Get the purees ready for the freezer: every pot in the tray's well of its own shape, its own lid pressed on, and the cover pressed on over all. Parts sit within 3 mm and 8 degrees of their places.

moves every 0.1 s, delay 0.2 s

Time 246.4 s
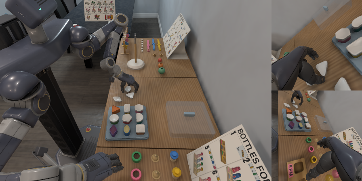C544 R470635296500600501567500574096t515488623i521606624m504606625r487607622l472604602e386621278 L487677437502600501400502501065t515494625i524414625m506413625r490460566l479460559e473592507

L500511502
L500510502
L499508501
L499506501
L500503500500500500500
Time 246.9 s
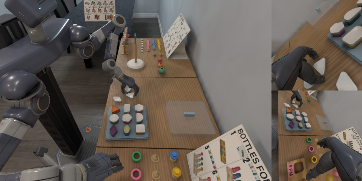C544 R470636296500600500567500574096t515488623i521606624m504606625r487607622l472604602e386621278 L487684439503600501401503513065t515494625i524414625m506413625r490460566l479460559e468596512

L500501501
hold
L499500501
L499500500
hold
L499501500t500497500i500504500m500504500
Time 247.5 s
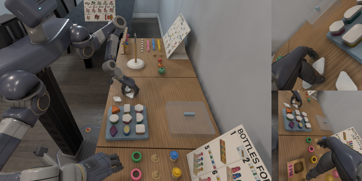C544 R469636296500600500567500574096t515488623i521606624m504606625r487607622l472604602e386621278 L487685439503600501401503513065t515494625i524414625m506413625r490460566l479460559e468597512

L499503500
L500505500
L500504500
Lt500494499i500503500m500503499r500500499l500500499
Lt501488499i500506500m500506499r500500497l500500497
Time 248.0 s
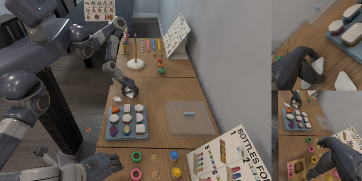C544 R469636296500600500567500574096t515488623i521606624m504606625r487607622l472604602e386621278 L487686438503600501401503513059t515491625i523417625m506417625r490460566l479460559e468599512

Lt501487499i500507500m500506499
Lt501482498i500509499m500508499r500500497
L501502501t501483498i499508499m500508499r500500497l501499498
Lt501482498i499509499m500509499l501499498
Lt502481498r500500497l500499498
Lr500499497l500500498
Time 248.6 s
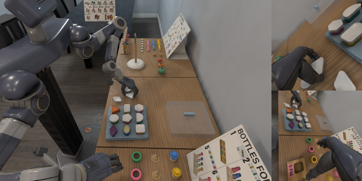C544 R469636296500600501567500574096t515488623i521606624m504606625r487607622l472604602e386621278 L487686438502600501401502513049t514487624i524423625m506423625r490460562l479460556e468599512

Ll500500498
Lr500499497l500500498
hold
L501501501
L501499502r500499499l500499499
L500497501
